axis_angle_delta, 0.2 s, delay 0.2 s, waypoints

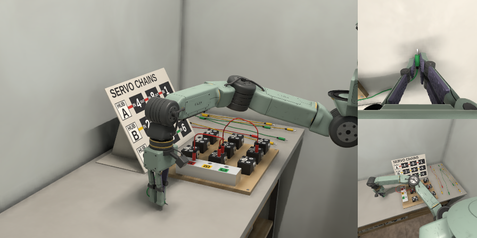R 653 472 33, 1 0 -100, 22 97 0, 10. Base. Camera 175 1448 604, 38 -87 -30, -91 -41 3

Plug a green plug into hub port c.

position: -4.3 -0.2 0.1; rotation: 0.00 0.01 1.00 17.5; gripper: 0.8
base: 0.0 0.0 0.0
